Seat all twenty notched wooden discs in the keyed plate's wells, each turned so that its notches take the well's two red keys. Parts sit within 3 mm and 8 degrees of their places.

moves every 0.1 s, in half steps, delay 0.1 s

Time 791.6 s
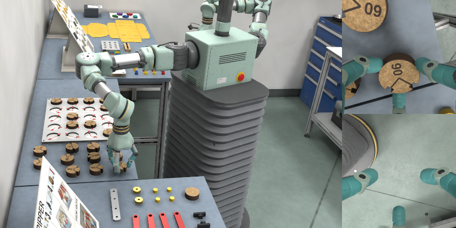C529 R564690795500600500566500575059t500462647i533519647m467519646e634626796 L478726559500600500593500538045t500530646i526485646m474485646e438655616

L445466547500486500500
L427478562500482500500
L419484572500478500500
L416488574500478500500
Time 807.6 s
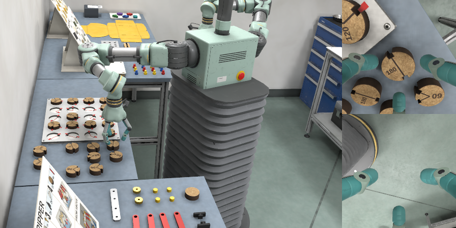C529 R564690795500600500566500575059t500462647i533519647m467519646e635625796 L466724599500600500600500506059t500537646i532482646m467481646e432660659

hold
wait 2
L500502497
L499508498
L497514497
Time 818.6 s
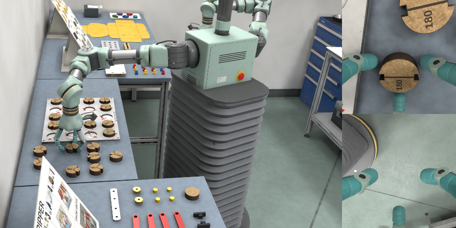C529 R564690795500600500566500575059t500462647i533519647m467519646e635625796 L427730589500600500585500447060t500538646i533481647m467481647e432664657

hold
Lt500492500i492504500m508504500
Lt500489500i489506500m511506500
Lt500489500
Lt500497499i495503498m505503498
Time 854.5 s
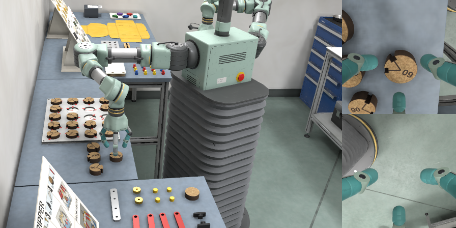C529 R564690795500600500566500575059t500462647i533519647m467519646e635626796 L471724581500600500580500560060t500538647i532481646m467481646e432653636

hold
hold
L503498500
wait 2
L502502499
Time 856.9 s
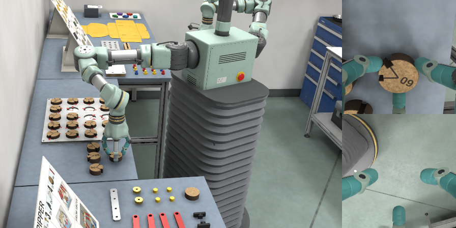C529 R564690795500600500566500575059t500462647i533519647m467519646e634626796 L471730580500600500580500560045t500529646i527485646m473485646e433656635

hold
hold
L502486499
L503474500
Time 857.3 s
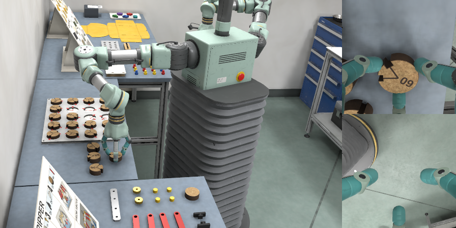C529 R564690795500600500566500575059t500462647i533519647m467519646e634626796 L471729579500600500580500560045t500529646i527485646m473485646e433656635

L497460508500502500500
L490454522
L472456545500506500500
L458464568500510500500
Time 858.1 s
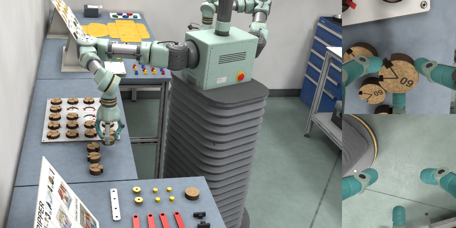C529 R564691795500600500566500575059t500462647i533519647m467519646e634626796 L459720597500600500585500553045t500529646i527485646m473485646e432651659

L434486598500514500500
L432488600500514500500
L431490598500514500500
L431490598501514502500
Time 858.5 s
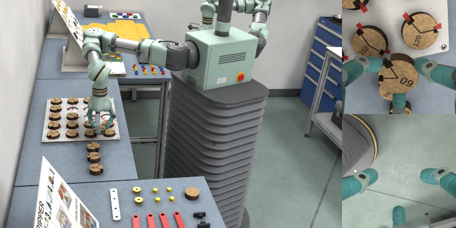C529 R564690795500600500566500575059t500462647i533519647m467519646e635626796 L448718613500600499589500546045t500529646i527485646m473485646e436648681

L433492597501514502500
L433494597501514502500
L434496598503514500500
L434498598501514502500
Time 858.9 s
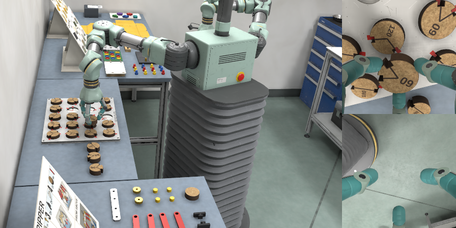C529 R564690795500600500566500575059t500462647i533519647m467519646e635626796 L436717629500600500592500539045t500529646i527485646m473485646e443644697

L435500597500514500500
L434502593500514500500e546500566
L434502593500514500500
L434504593501514502500
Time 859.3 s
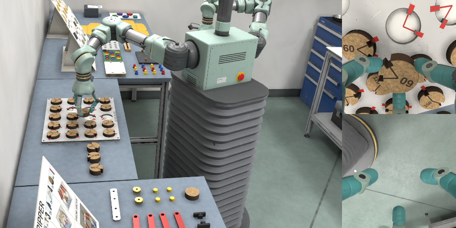C529 R564690795500600500566500575059t500462647i533519647m467519646e635625796 L425718645500600500595500532045t500529646i527485646m473485646e451643707

L437508590501514502500
L441510587501514502500
L446512578501512502500
L452516567500510500500
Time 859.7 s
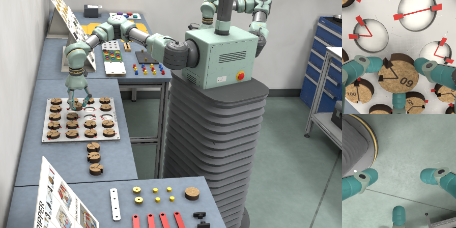C529 R564691795500600500566500575059t500462647i533519647m467519646e635625796 L415720659500600500597500524045t500529646i527485646m473485646e456644713

L465522548
L475526532501504502500
L487526516501502502500
L494520508
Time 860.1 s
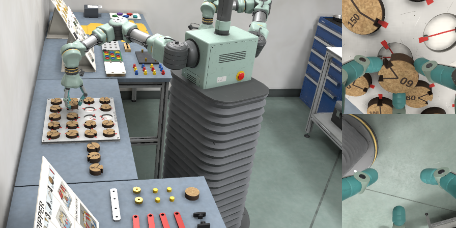C529 R564691795500600500566500575059t500462647i533519647m467519646e635625796 L410724666500600500598500521045t500529646i527485646m473485646e457646715

L500512503
hold
hold
hold
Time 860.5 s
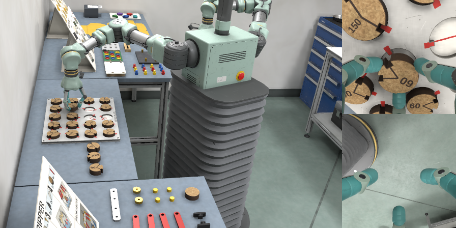C529 R564690795500600500566500575059t500462647i533519647m467519646e635625796 L409726667500600500598500521045t500529646i527485646m473485646e457648715

hold
L502498499
L501498502
L503502503
L504504505
L504504502
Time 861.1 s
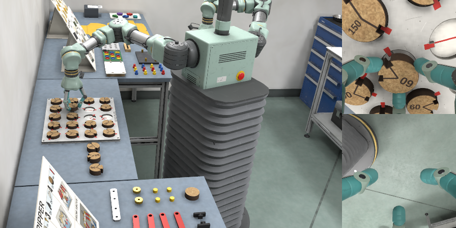C529 R564690795500600500566500575059t500462647i533519647m467519646e635625796 L409726667500600500598500521045t500529646i527485646m473485646e457648715

L504504502
L503504500
L500504500
L500504497
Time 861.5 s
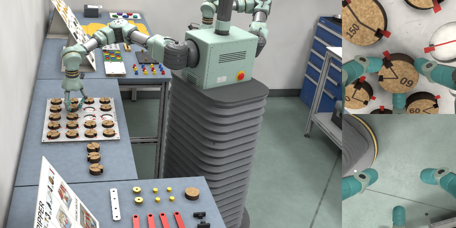C529 R564691795500600500566500575059t500462647i533519647m467519646e635625796 L410727668500600500598500521045t500529646i527485646m473485646e457649715

L502504499
L502508499
L501508502
hold
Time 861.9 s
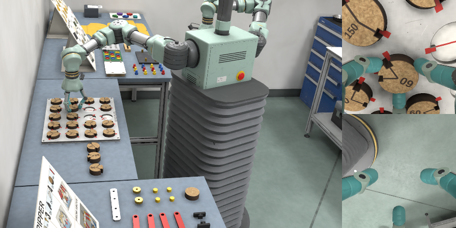C529 R564690795500600500566500575059t500462647i533519647m467519646e635625796 L410729668500600500598500521045t500529646i527484646m473484646e457650715

hold
L500498500t500491497i487507495m513507495
L500496500t500497499i496502499m504502499
L500484500t500501500i501500500m499500500
L502472499t500502500i502499500m498499500
L503454495t500503500i503499500m498499500
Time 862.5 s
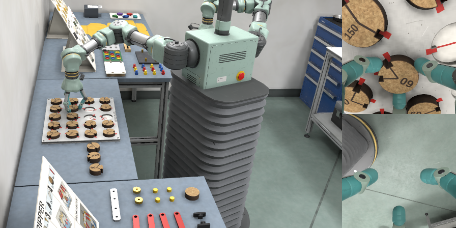C529 R564691795500600500566500575059t500462647i533519647m467519646e635625796 L409728668500600500598500521048t500530646i528484647m471484647e457649715

L510446487t500504500i503498500m497498500
L520450465t500506500i504498500m496497500
L531464437m498498500
L540478411m499499500
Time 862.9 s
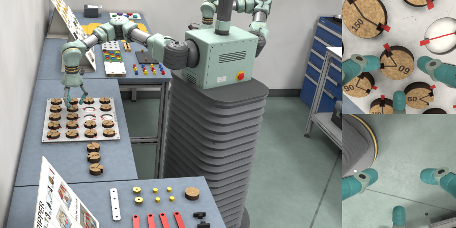C529 R564691795500600500566500575059t500462647i533519647m467519646e635625796 L411720665500600500598500521057t500536646i531482647m468482647e457644714

L544486394
L546488385
L548490380
L548490380
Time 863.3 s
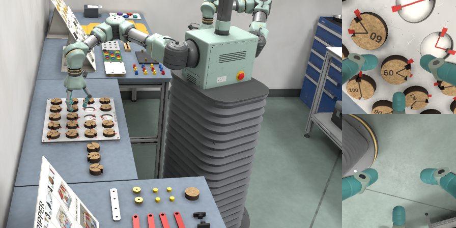C529 R564690795500600500566500575059t500462647i533519647m467519646e635625796 L418718648500600500598500521059t500537646i532481647m467481647e450644706

L548494383
L548494383
L548496383
L550498383
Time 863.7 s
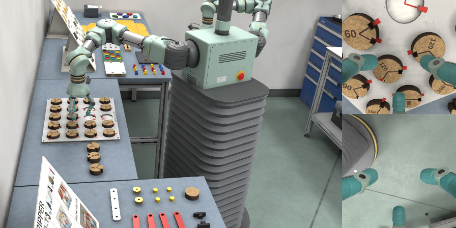C529 R564690795500600500566500575059t500462647i533519647m467519646e635625796 L426717629500600500598500521059t500537646i532481647m467481647e441645693

L550498383
L550496383
L549492385
L550494386
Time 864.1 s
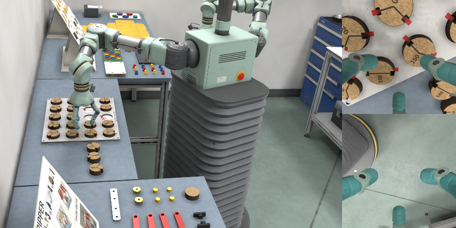C529 R564690795500600500566500575059t500462647i533519647m467519646e635625796 L433717610500600500598500521059t500537646i532481647m467481647e435647676

L550496389
L549500388499498498500
L547500386e489520388
L550504386
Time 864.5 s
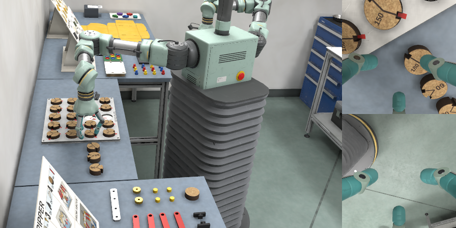C529 R564690795500600500566500575059t500462647i533519647m467519646e635625796 L441717592500600500598500521059t500537646i532481647m467481647e431649657

L553508386
L553508389
L553510392
L546512400
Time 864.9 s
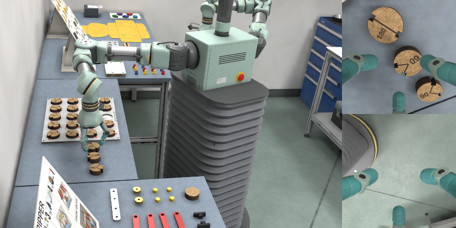C529 R564690795500600500566500575059t500462647i533519647m467519646e635626796 L449719574501600500598499522059t500537646i532481647m467481647e432652638

L541514410
L531516429
L523520446
L514522470
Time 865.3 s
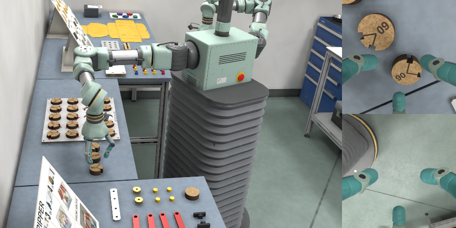C529 R564690795500600500566500575059t500462647i533519647m467519646e635626796 L456721560501600500598499522059t500537646i532481647m467481647e435653624

L508522485
L503514495
hold
hold
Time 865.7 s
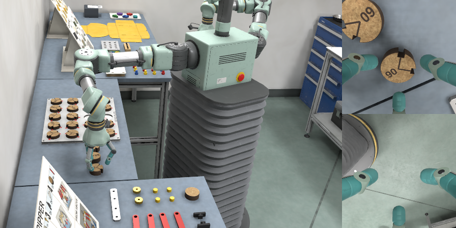C529 R564690795500600500566500575059t500462647i533519647m467519646e635626796 L457725557501600500598499522059t500537646i532481647m467481647e436654622

hold
L501502502
L500506500
L501514502
L503518500
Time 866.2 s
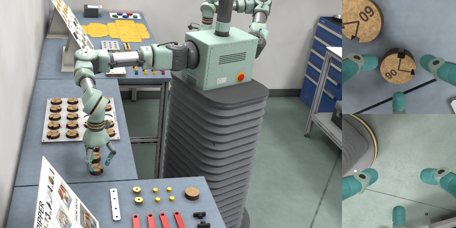C529 R564690795500600500566500575059t500462647i533519647m467519646e634626796 L456726557501600500598499522059t500537646i532481647m467481647e436654622

L504518499
L504514499
L502510499
L503504500
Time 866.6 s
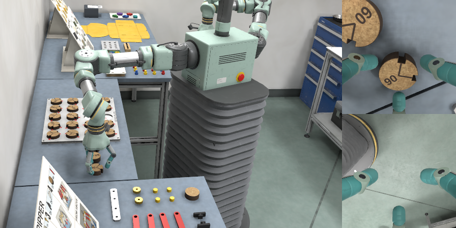C529 R564690795500600500566500575059t500462647i533519647m467519646e635626796 L457729557501600500598499522059t500537646i532481647m467481647e436655621

hold
hold
hold
L502498499t500492500i493504500m507504500
Lt500489500i490506500m510506500
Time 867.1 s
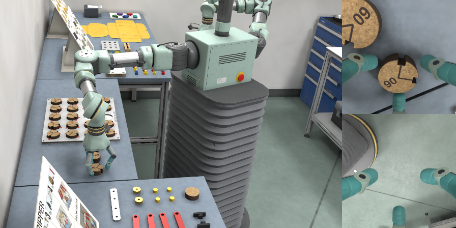C529 R564690795500600500566500575059t500462647i533519647m467519646e635626796 L457730557501600500598499522057t500536646i532482647m468482647e436655621

Lt500492500i493504500m507504500
Lt500498499i495503498m505503498
Lt500494497i489506495m511506495
Lt500488495i483510492m517510492
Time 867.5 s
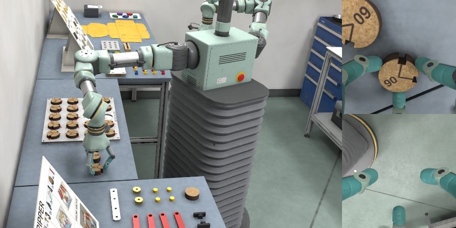C529 R564690795500600500566500575059t500462647i533519647m467519646e635626796 L457730557501600500598499522046t500531646i527485646m473485646e436655621

Li484509494m516509494
Li485508494m515508494
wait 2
L503484500
L503470503
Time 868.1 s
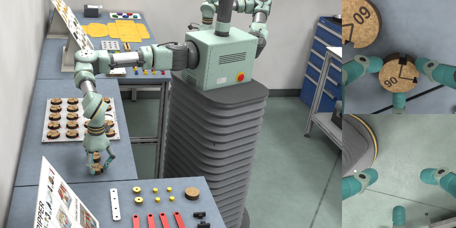C529 R564690795500600500566500575059t500462647i533519647m467519646e635626796 L457729557501600500598499522045t500530646i527485646m474485646e436655621

L501456510
L497450524
L490454553
L483464582501502502500
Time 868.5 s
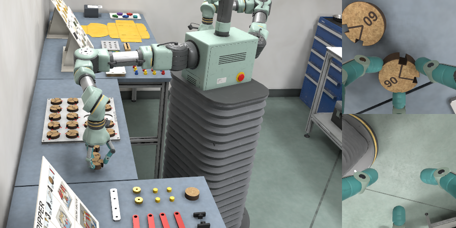C529 R564690795500600500566500575059t500462647i533519647m467519646e635626796 L456722560501600500598499522045t500530646i527485646m474485646e435653626

L478478603e479498608
L474486609
L477488612500502500500
L477490614
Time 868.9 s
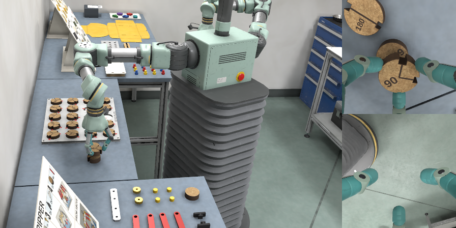C529 R564690795500600500566500575059t500462647i533519647m467519646e634626796 L451720577500600500598500521045t500530646i527485646m474485646e432653643

L476488617500502500500
L474488617
L471492620
L468494619503502500500
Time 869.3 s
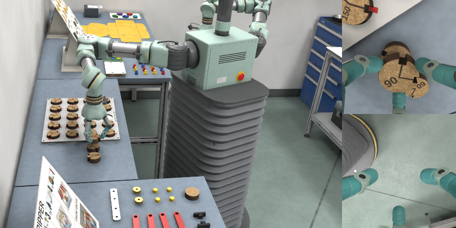C529 R564691795500600500566500575059t500462647i533519647m467519646e635626796 L447718597500600499598500520045t500530646i527485646m474485646e432651664

L466498621503504500500
L466500618
L466502618
L468502617500502500500m514509494e553492621
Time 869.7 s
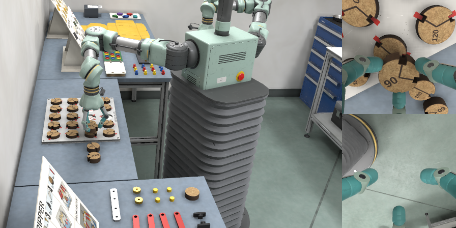C529 R564690795500600500566500575059t500462647i533519647m467519646e635626796 L441719616500600500598500518045t500530646i527485646m474485646e437648684

L469502618500502500500
L472504616
L473504613
L473504604501502502500
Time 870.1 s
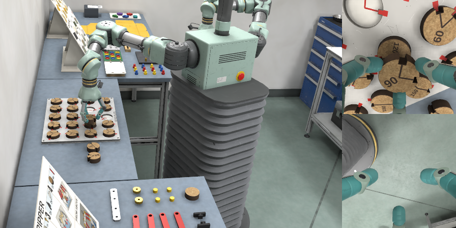C529 R564691795500600500566500575059t500462647i533519647m467519646e635625796 L435719636500600500598500518045t500530646i527485646m473485646e447646702

L478508595
L481512582
L488520563502502499500
L494526542
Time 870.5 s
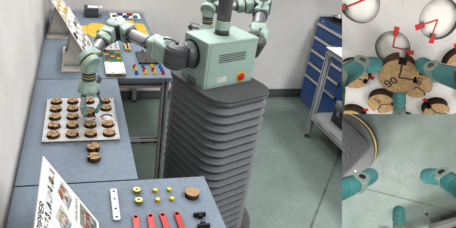C529 R564691795500600500566500575059t500462647i533519647m467519646e635625796 L432722650500600500599500517045t500530646i527485646m473485646e455645713

L500526521
L502522509
L501512502
hold
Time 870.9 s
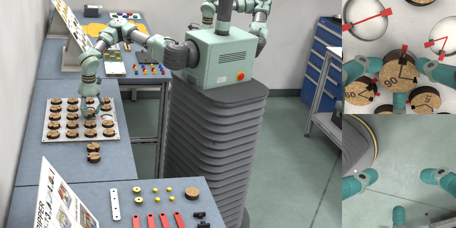C529 R564691795500600500566500575059t500462647i533519647m467519646e635625796 L431726653501600500599499516045t500530646i526485646m473485646e457647715

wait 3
L503498497
L503500497498502501500
L504500499
L504502499
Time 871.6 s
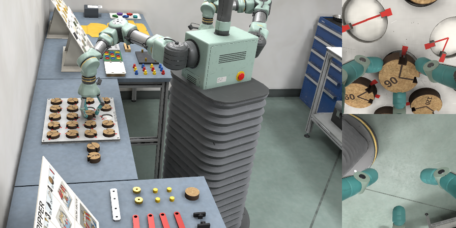C529 R564690795500600500566500575059t500462647i533519647m467519646e635626796 L432726653500600500599500516045t500530646i526485646m473485646e457648715

L504504499
L503506500
L502506499
L502504499
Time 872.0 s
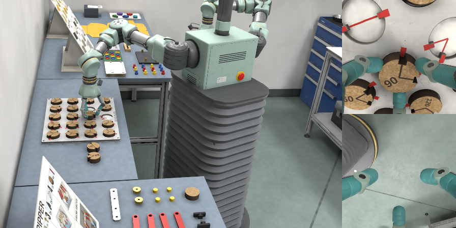C529 R564691795500600500566500575059t500462647i533519647m467519646e635626796 L432727653500600500599500515045t500530646i526485646m473485646e457649715

L503504497
L502506499
L502508499
L502506499
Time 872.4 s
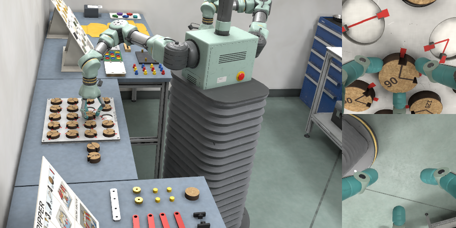C529 R564691795500600500566500575059t500462647i533519647m467519646e635626796 L432728653500600500599500515045t500530646i526485646m473485646e457650715

hold
hold
Li486509494
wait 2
L502498499t500494499i493505498m508504498
L502494499t500499500i499500500m501500500
L500484497t500502500i501499500m499499500
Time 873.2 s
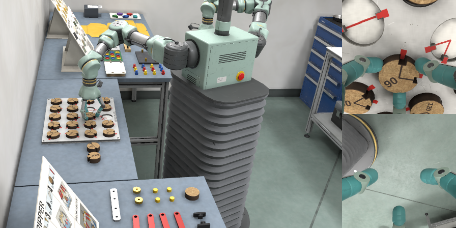C529 R564691795500600500566500575059t500462647i533519647m467519646e635626796 L432729653500600500599500515046t500531646i527485646m473485646e457650715

L500472497t500503500i502499500m498499500
L502456493t500504500i503498500m497499500
L505446485m497499500
L513450457501496502500t500503500i503498500m497498500
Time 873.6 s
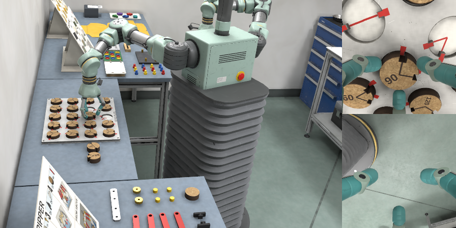C529 R564691795500600500566500575059t500462647i533519647m467519646e635625796 L432724653500600500599500515052t500534646i529483646m470483646e457646715

L521462427500494500500
L528476400502492499500t500502500i502499500
L527486387502492499500m499499500
L528492382500490500500
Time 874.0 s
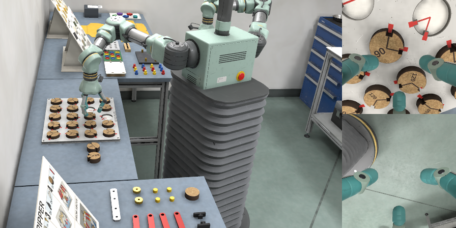C529 R564691795500600500566500575059t500462647i533519647m467519646e635626796 L435718642500600500598500518058t500537646i532481646m468482646e449644705

L529496380500490500500
L529496380500490500500i501500500e443520399
L528496382500492500500
L526498383500492500500
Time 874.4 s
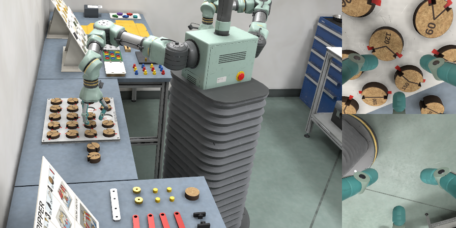C529 R564691795500600500566500575059t500462647i533519647m467519646e635626796 L440718622500600501597500524059t500537646i532481646m467481646e439646687

L526498383500490500500
L528500382500490500500
L530502378500490500500
L531506379498492501500
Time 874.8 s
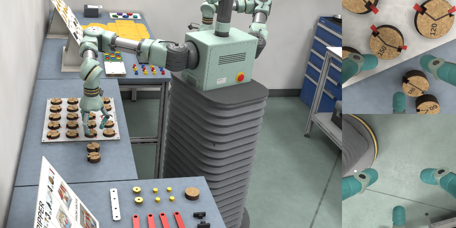C529 R564690795500600500566500575059t500462647i533519647m467519646e635626796 L444718603500600501596499529059t500537646i533481646m467481646e433648667

L532508383498492501500
L531510395498492501500
L529512407500492500500
L524516427
